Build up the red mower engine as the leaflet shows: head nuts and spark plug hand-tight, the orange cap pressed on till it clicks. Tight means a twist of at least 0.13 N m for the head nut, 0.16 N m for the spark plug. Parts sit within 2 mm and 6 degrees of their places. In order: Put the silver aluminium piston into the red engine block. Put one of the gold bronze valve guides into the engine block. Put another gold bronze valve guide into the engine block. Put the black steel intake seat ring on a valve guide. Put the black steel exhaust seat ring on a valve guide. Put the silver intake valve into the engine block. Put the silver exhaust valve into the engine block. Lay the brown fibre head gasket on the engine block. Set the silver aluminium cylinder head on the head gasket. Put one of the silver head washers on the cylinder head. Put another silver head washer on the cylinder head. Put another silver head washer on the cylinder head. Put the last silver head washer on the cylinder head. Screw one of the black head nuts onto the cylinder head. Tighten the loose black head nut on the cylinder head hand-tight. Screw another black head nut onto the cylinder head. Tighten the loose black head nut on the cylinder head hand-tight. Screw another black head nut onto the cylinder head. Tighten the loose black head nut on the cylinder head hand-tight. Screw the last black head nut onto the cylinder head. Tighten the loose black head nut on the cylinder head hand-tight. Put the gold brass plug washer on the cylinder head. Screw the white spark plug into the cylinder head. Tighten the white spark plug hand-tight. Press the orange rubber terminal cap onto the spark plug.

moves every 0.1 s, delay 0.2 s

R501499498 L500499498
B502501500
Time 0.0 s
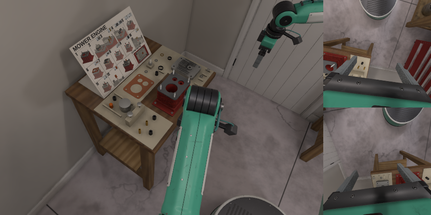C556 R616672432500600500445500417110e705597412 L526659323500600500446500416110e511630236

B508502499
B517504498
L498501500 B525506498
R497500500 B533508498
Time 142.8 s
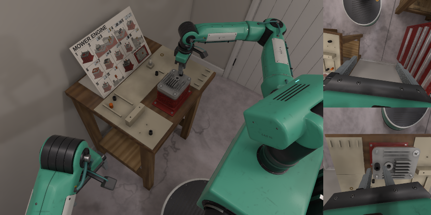C556 R533701439500600499460500408031e625652451 L455662292500600500442500418110e446637205

R501509499
R501505499500500501469
hold
hold
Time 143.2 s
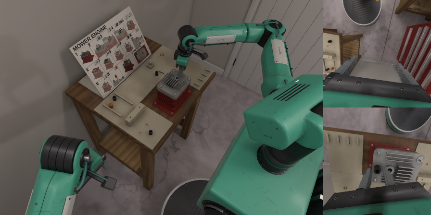C556 R533706439500600499468499405031e625653451 L455662292500600500442500418110e446637205

hold
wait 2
R500493500
R499486498e495493501 Le499501501
R491483492501496500500
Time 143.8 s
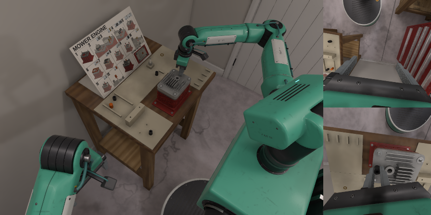C556 R533706439499600499468499405016e626654450 L455662292500600500442500418110e446637205

R481483485501490500500
R470488478500485499500
R462493473500481500500
R459497470500480500500
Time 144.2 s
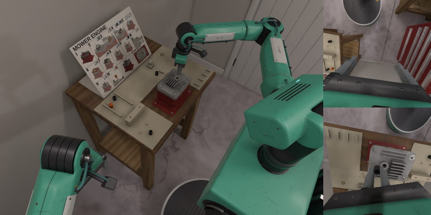C556 R529699436499600500475500403016e620651451 L455662292500600499442500418110e446637205

R463499472500481500500e455497500
R475504480500486501500e467498498
R487508488500493501500
R496507495500497501500
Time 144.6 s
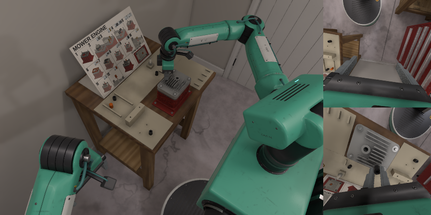C556 R511698424501600500504500400016e600650452 L455662292500600499442500418110e445637205

hold
hold
hold
R500501499
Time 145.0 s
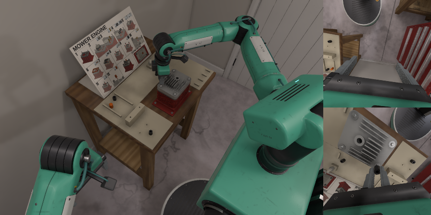C556 R508701421500600500511500401016e596650452 L455662292500600500442500418110e446637205

R500503499
R501504500
R501504500
R501505499
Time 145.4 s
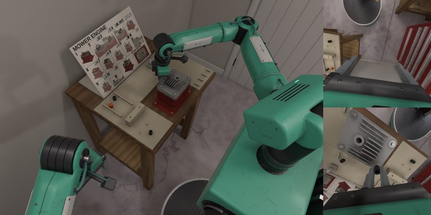C556 R507702421500600500511500401016e595651452 L455662292500600500442500418110e446637205

R501505499
hold
R501500500
R501500500500500500500
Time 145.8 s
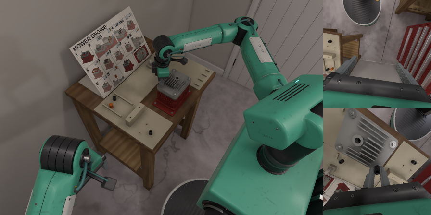C556 R507704421500600500511500401016e595652452 L455662292500600500442500418110e446637205

hold
R501500500500504500500
R501500500500525500500
R501500500500547500500
R501500500500556500500e499499500
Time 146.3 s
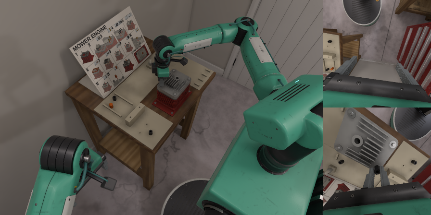C556 R508704421500600500509500400016e596652452 L455662292500600500442500418110e446637205

R501500500499558500500
R501500500499558500500
R501499500500558500500e498499500 Le500500501
R501499500500558500500
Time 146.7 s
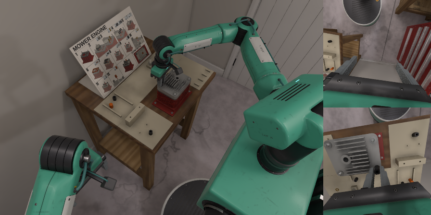C556 R508704420500600500435500424016e596652452 L455662292500600500442500418110e446637205

R501499500499559500500
R501499500499558500500e499499500
R501499500500558500500
R501499500500559500500
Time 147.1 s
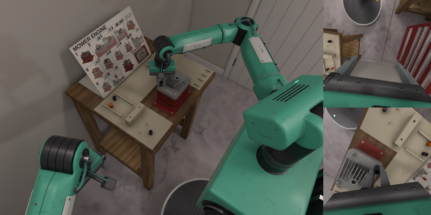C556 R507704420500600500400500502016e596652452 L455662292500600500442500418110e446637205

R501499500500558500500e498499500 Le500501501
R501499500500557500500
R501499500500558500500
R501499500500558500500e499498500
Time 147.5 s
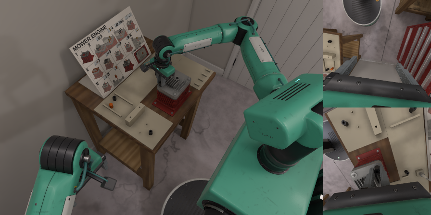C556 R507704420500600500439500579016e596651452 L455662292500600500442500418110e446636205

R501499500500558500500
R501499500499559500500
R501499500499558500500
R501499500500558500500e499498500
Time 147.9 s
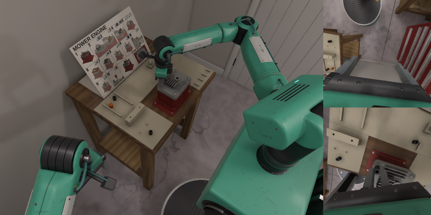C556 R507704421500600500523500597016e596651452 L455662292500600500442500418110e446636205

R501499500500559500500 Le498503503
R501499500499557500500
R501499500499558500500
R501499500500558500500
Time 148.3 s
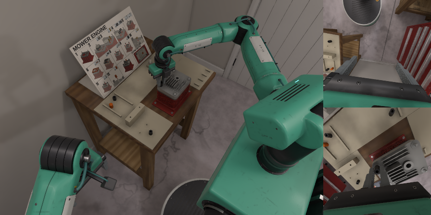C556 R507704421500600500584500554016e596650452 L455662292500600500442500418110e446637205

R501499500500559500500e499498500
R501499500499559500500
R501499500499554500500
R501499500500534500500
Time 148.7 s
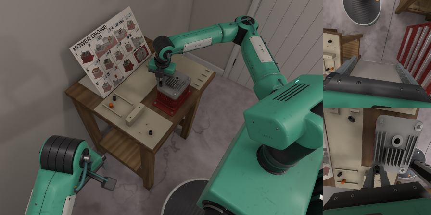C556 R507704421500600500595500468016e596650452 L455662292500600500442500418110e446637205

R501499500500512500500
hold
hold
R501499500500475500514e499498500
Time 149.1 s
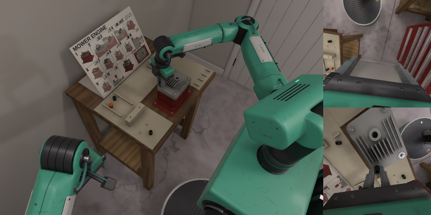C556 R508704421500600500557500418016e596650452 L455662292500600500442500418110e446637205

R501499500500451500508
R501499500500443500500
R501499499500444500500
R501499499500444501500e497499499
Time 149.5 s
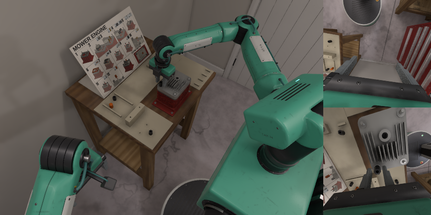C556 R507704421500600500583500444024e596650452 L455662292500600500442500418110e446636205

R501499499501443501500
R501499499501443501500
R501499500500443500500
R501500500500444500500e498500500
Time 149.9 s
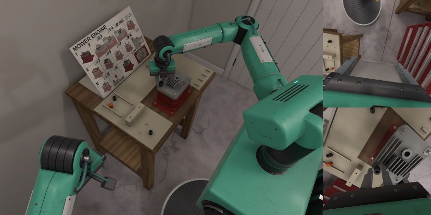C556 R508704421500600500596500527024e596650452 L455662292500600499442500418110e446637205

R501499499500444500500
R501499499500443501500
R501500500500444501500
R501499500501443500500e499498500
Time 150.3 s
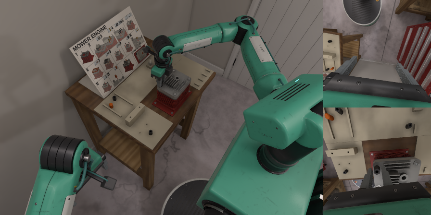C556 R507704421500600500541500591024e595651452 L455662292500600500442500418110e446636205

R501499500501443500500
R500499499500443500500
R501499499500444500500
R501499500500444500500
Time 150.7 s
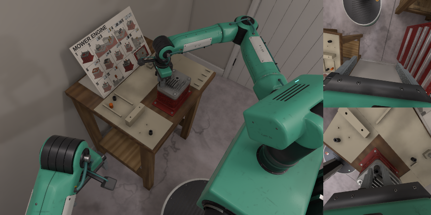C556 R507704421500600500456500590024e595651452 L455662292500600500442500418110e446637205

R501499500500443500500e499500500
R501499499500443500500
R501499499500443500500
R501500500500443500500e499501500
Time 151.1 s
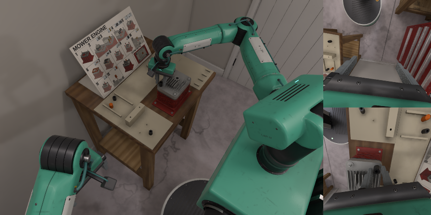C556 R507704421500600500406500535024e595652452 L455662292500600500442500418110e446637205

R501499500500443501500
R501499500500443501500
R502499500500448500500e497499499
R501499500500468500500
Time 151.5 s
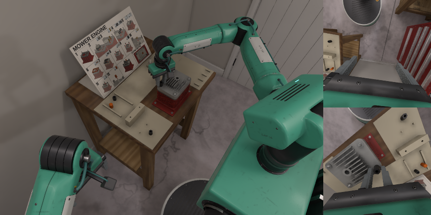C556 R507704421500600500419500441024e596652452 L455662292500600500442500418110e446637205

R501499499500493500476
R501499499500522500500
R501500499500546500500
R501500500500556500500
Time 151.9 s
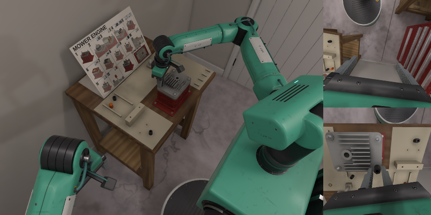C556 R507704421500600499456499410024e596652452 L455662292500600500442500418110e446637205

R501500500500556499500e498499500
R501500499500557500500
R501500499500557500500
R501499499500556500500e499499500
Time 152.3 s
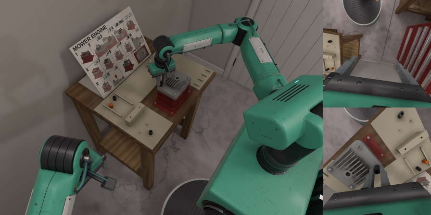C556 R507704421500600500406500467016e595652452 L455662292500600500442500418110e446637205

R501499499500557500500
R501499499500557500500
R500499499500556500500e499497500
R500499500499557500500
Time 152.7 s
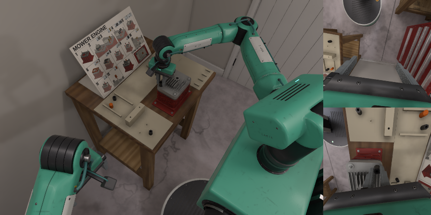C556 R508704421500600500414500551016e595651452 L455662292500600500442500418110e446637205

R500499500500558500500
R500500500500558500500
R500500500500557500500
R500500500500557500500e499498500
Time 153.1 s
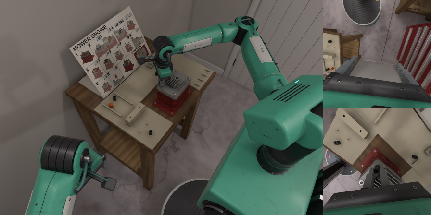C556 R508704421500600500483500599016e595651452 L455662292500600500442500418110e446637205

R500500500500558500500
R500500500500557500500
R500500500500556500500
R500500500500557500500e499498500
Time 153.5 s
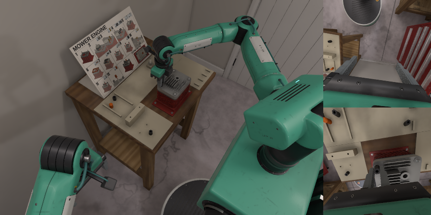C556 R508704420500600500565500576016e595651452 L455662292500600500442500418110e446637205

R501500500500557500500
R501500500500558500500
R501500500499557500500
R501500500499556500500e500497500
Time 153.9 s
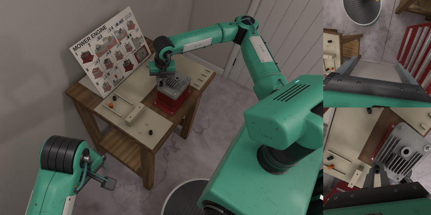C556 R507705420500600500600500499016e595650452 L455662292500600500442500418110e446637205

R501499500500553500500
R501499500500533500500
R501499500500511500500
hold
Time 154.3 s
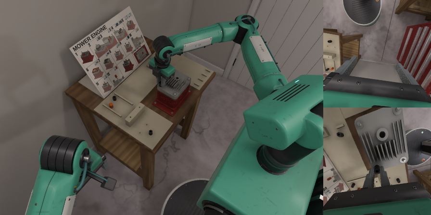C556 R507705420500600500565500424016e595649452 L455662292500600500442500418110e446637205

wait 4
R502499501
hold
hold
hold
R502499501500476500514
R502499501500452500508
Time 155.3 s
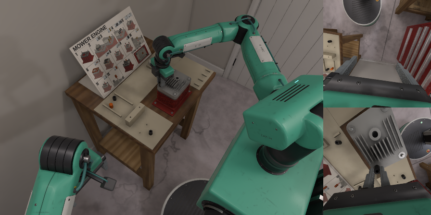C556 R507705420500600500558500418016e596650452 L455662292500600500442500418110e446637205

R502499501501444500500
R501500500501443500500e498500500
R501500499500443500500
R501499499500443500500
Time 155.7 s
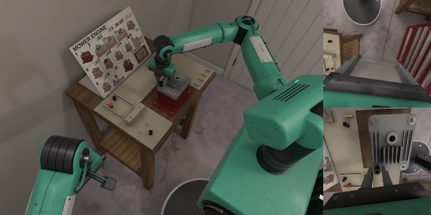C556 R508704421500600500593500463024e596651452 L455662292500600500442500418110e446637205

R501499499500443501500
R501499499500443501500e500500500
R501499500500443500500
R501499500500443500500
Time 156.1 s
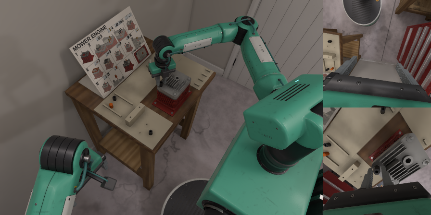C556 R508705421500600500588500548024e596651452 L455662292500600500442500418110e446637205

R501500499500443500500
R501499499500443501500e500499500
R501499500500443501500
R501499500500443501500
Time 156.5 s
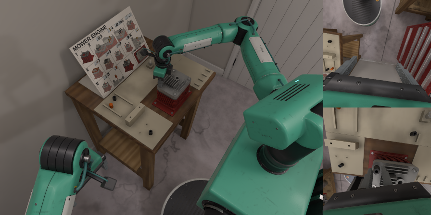C556 R508705421500600500520500598024e596652452 L455662292500600500442500418110e446637205

R501500499500443500500
R501499500501442500500e499498500
R501499500501443500500
R501498499500443500500
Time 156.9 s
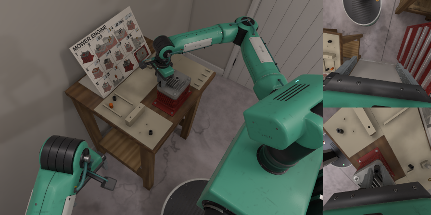C556 R508705421500600499438500579024e596652452 L455662292500600500442500418110e446637205

R501499499500444500500
R501500500500443501500
R501500500500443500500e499500500
R501499500500443500500
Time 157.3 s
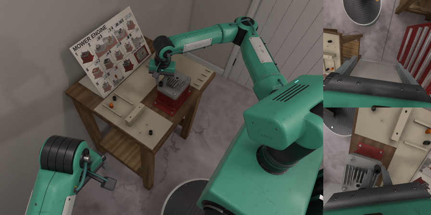C556 R508704421500600500401500513024e596652452 L455662292500600500442500418110e446637205

R501499499500443500500
R501499499500448500500
R501499500500468500500e499499500
R501500500500493500476
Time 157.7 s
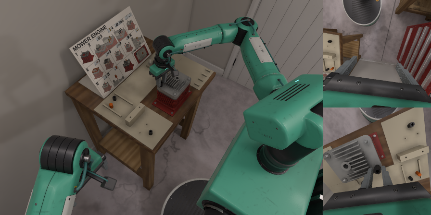C556 R508705421500600500434500425024e596652452 L455662292500600500442500418110e446637205

R501499500500522500500
R502500501500546500500
R502500500500556500500e498498499
R502500500500557500500
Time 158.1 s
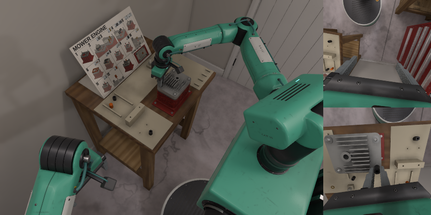C556 R507705421500600499445500417016e596652452 L455662292500600500442500418110e446636205

R502500500500558500500
R502500500500558499500
R501500500500558500500
R501499500500557500500e499498500
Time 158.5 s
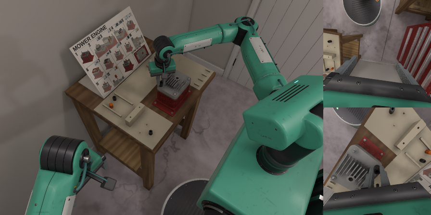C556 R507705421500600500401500487016e596652452 L455662292500600500442500418110e446637205

R501499500500557500500
R501499500500557500500
R501499500500558500500e499499500
R501499501500557500500
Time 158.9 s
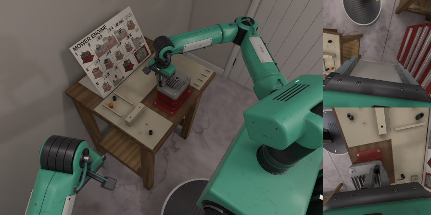C556 R508705421500600500427500568016e596651452 L455662292500600500442500418110e446637205

R501499501499558500500
R501499501499557500500e500499500
R501499501500557500500
R501499501500557500500
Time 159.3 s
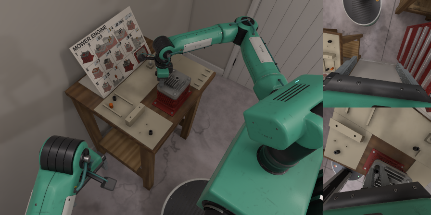C556 R508705421500600500506500600016e596652452 L455662292500600500442500418110e446637205

R501499501500557500500
R501499501500557500500e499498500
R501500501500556500500
R501500501499557500500
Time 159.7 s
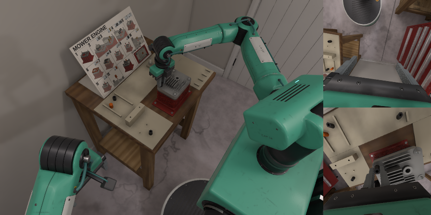C556 R508705420500600500573500568016e596651452 L455662292500600500442500418110e446637205

R501500501499557500500e498498500 Le499502501
R501500501500557500500
R502499501500557499500
R502499501500553499500
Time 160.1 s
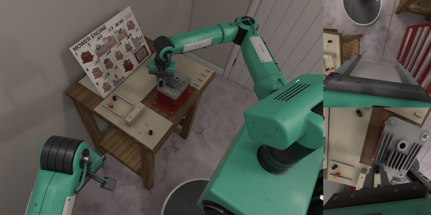C556 R507705420500600500597500477016e596650452 L455662292500600500442500418110e446637205

R502499501500533500500
R502499501500512500500
hold
hold
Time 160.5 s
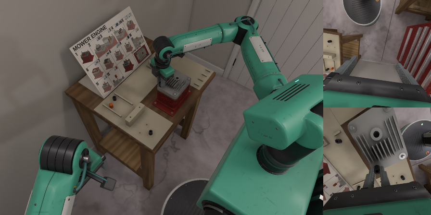C556 R507705420500600500561500421016e596651452 L455662292500600500442500418110e446637205

R501499500500500500500
hold
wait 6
R501499500500496500515
R501499500500475500508
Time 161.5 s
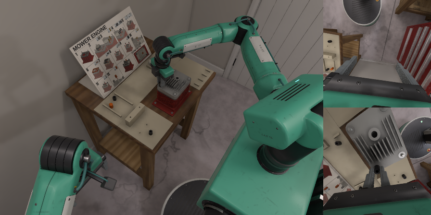C556 R507705420500600500557500418016e596651452 L455662292500600500442500418110e446637205

R502499501500453500500
R502500500500445500500
R501499500500444500500e499499500
R501499499500443501500
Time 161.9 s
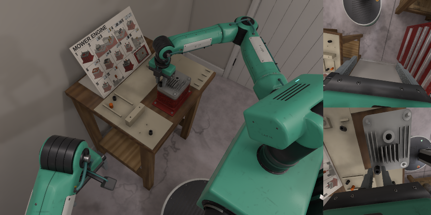C556 R508705421500600500588500453024e596651452 L455662292500600500442500418110e446637205

R501499499500443501500
R501499500501443500500
R501499500501443500500e499498500
R501500499500443501500
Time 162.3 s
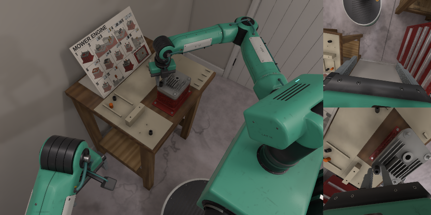C556 R508705421500600500593500537024e596652452 L455662292500600500442500418110e446637205

R501499499500444501500
R501499500500444500500
R501499500500443500500
R501499499500443500500e499499500
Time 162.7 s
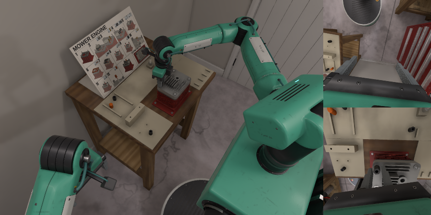C556 R508705421500600500531500595024e596652452 L455662292500600500442500418110e446637205

R501499499500444501500
R501499500500443501500
R501500500501442500500
R501500500501443500500e499500500
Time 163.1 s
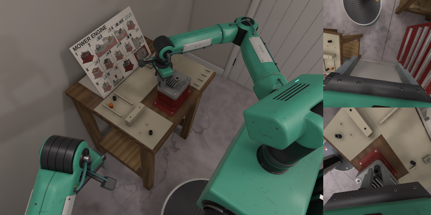C556 R508705421500600499448500585024e596652452 L455662292500600500442500418110e446637205

R501499499500443500500
R501499499500443500500
R501499500500443500500e500500500
R501499500500443500500
